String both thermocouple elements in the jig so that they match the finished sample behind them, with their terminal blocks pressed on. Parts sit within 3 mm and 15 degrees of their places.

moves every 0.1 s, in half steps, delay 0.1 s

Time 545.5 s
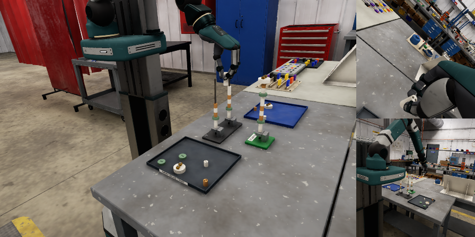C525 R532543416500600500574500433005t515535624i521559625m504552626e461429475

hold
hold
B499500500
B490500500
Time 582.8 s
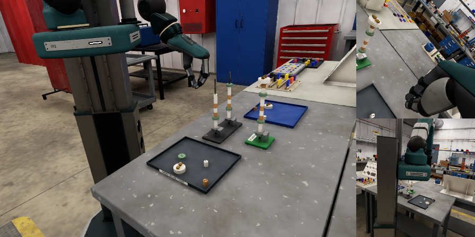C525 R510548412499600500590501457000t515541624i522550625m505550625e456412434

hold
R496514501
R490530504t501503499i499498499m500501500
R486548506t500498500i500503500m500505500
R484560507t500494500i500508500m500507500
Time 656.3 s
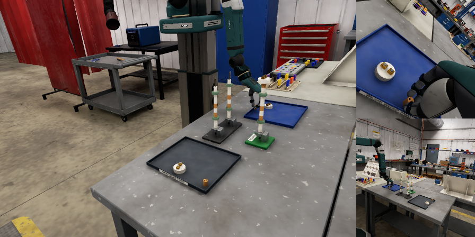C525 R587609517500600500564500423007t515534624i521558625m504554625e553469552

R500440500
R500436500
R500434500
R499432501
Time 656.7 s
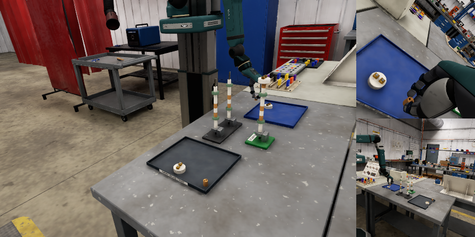C525 R587596517500600500564500423007t515534624i521558625m504554625e552456554

R499432501
R500432500
R500432500
R499432499
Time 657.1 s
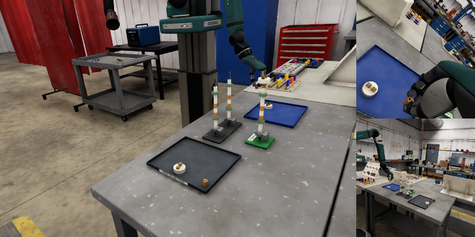C525 R587581517500600500564500423007t515534624i521558625m504554625e548443558

R499434499
R501434499
R503434500
R500432500
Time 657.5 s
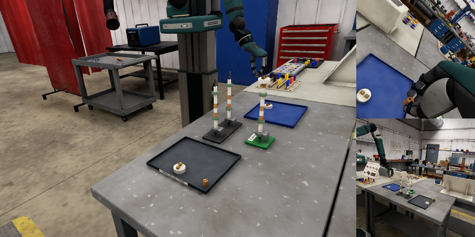C525 R587567517500600500564500423007t515534624i521558625m504554625e544431564

R499432501
R500434500
R500442500
R499452499
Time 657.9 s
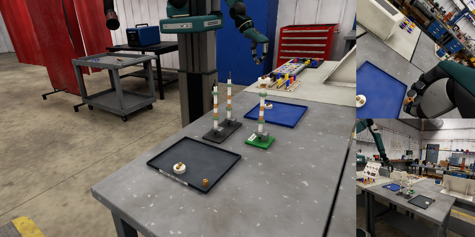C525 R587552517500600500564500423007t515534624i521558625m504554625e539421570

R500464500
R500476500
R500488500
hold
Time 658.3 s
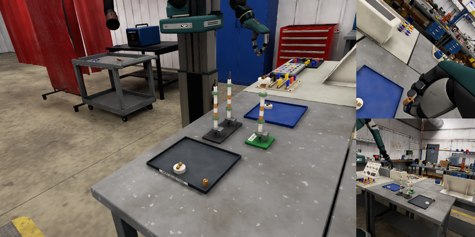C525 R587545517500600500564500423007t515534624i521558625m504554625e536418573

hold
hold
B506500500
B517500500
B529500499
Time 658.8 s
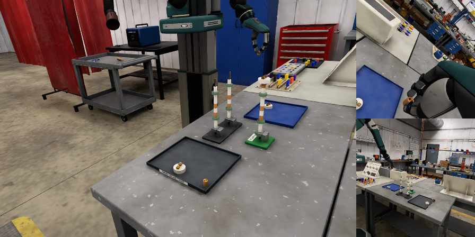C525 R586545516500600500564500423007t515534624i521558625m504554625e534418570

B539500499
B549500499
B556500499
B561500499
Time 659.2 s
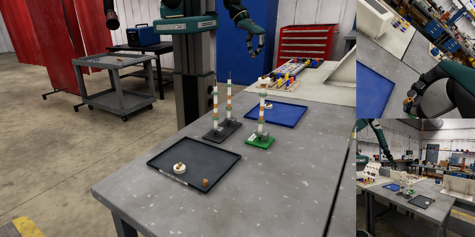C525 R575545501500600500564500423007t515534624i521558625m504554625e522418554

B565500499
B566500499
B564500499
B560500499
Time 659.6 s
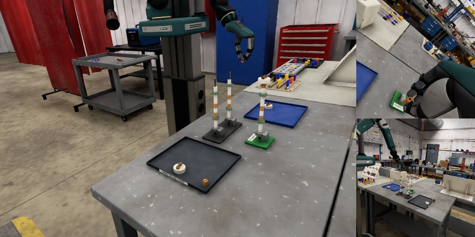C525 R557545479500600500563500423007t515534624i521558625m504554625e504418532

B554500499
B545500499
B535500500
B525500500
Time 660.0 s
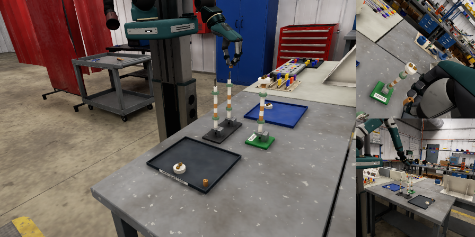C525 R543545461500600500563500422007t515534624i521558625m504554625e492418516

B513500500
B508500502
B516500507
Rt502504499 B531500513
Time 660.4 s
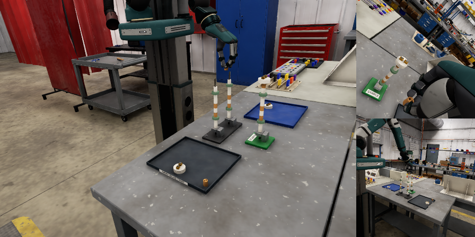C525 R540545457500600500563500423007t515534624i521558625m504554625e488418512

B544501518
B552501521
R501498501 B556501522
B554501521
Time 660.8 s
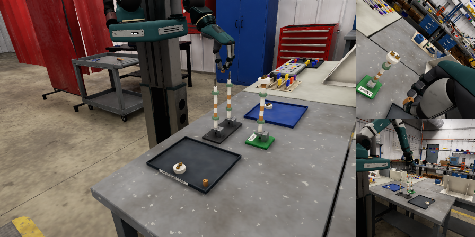C525 R534545445500600500568500426007t516534624i521558625m504554625e479417496

R500500500 B546501519
B534501513
B519500507
hold
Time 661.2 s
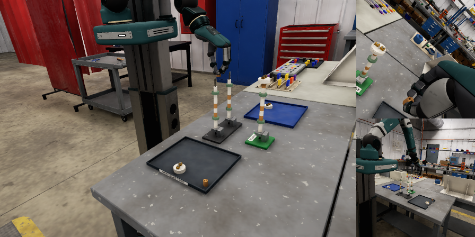C525 R529545434500600500571500430007t516534624i521558625m504554625e473417485

R501498504
hold
hold
hold
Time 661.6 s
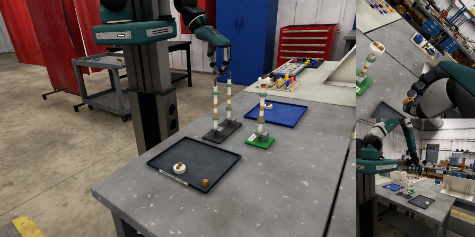C525 R529545435500600500571500430007t516534624i521558625m504554625e473417485

hold
hold
R506500517500496500500
R511500534500494500500
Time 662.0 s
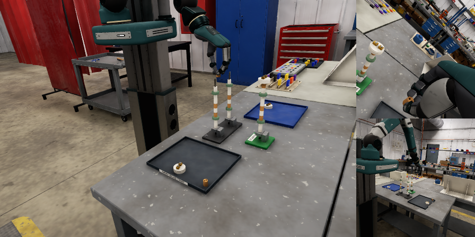C525 R530545435500600500572500430007t516534624i521558625m504554625e473417485

R519500551501490499500
R526502567501488499500
R530502577501484499500
R532504584501482499500
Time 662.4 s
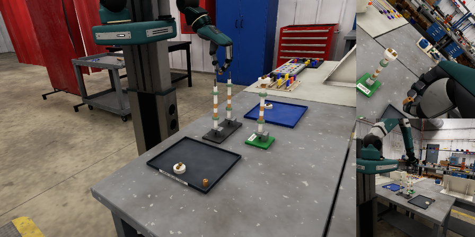C525 R534545447500600501577500436007t516534624i521558625m504554625e476416491

R535502587501482499500
R536502588503482500500
R536502588503482500500
R535502587501482499500t500505499i499496499m500499500
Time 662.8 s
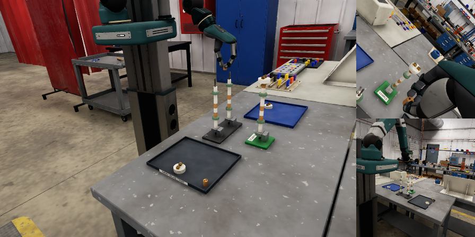C525 R541546465500600501585500447007t516534624i521558625m504554625e480415498

R530504577501484499500i499495499
R524508561501488499500t500506499
R514516537
R506520517
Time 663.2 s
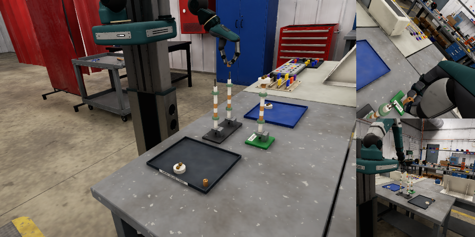C525 R547547479501600502590500457006t515535625i521558626m504553625e483416503

R503514506t501504499i500496499
R503504503500500500500
R500500503
hold
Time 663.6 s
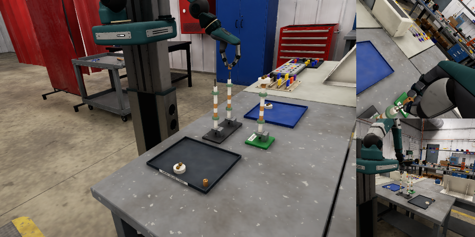C525 R547550480501600503590500457006t515535625i521558626m504553625e485417502

hold
R500504500
R499508499500502497500
R499510499
